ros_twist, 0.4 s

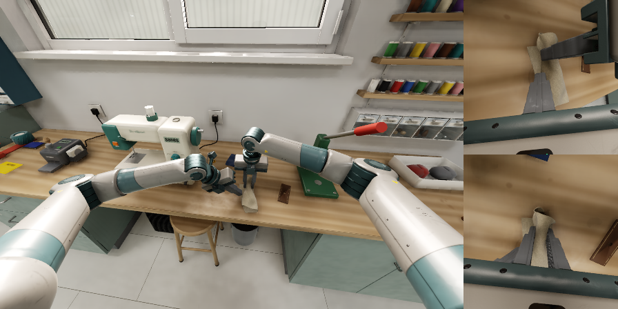R 651 -9 28, 9 0 -100, 0 -100 0, 22. L 601 32 31, 30 -55 -78, -2 -82 57, 0. Base. Camera 142 11 587, 79 9 -61, 11 -99 0

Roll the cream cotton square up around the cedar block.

right_twist: {linear: {x: 0.000, y: 0.000, z: 0.000}, angular: {x: 0.00, y: 0.00, z: 0.00}}
right_gripper: {position: 0.018}
left_twist: {linear: {x: 0.018, y: -0.017, z: -0.034}, angular: {x: -0.38, y: 0.21, z: -0.12}}
left_gripper: {position: 0.000}
cmd_vel: {linear: {x: 0.000, y: 0.000}, angular: {z: 0.000}}
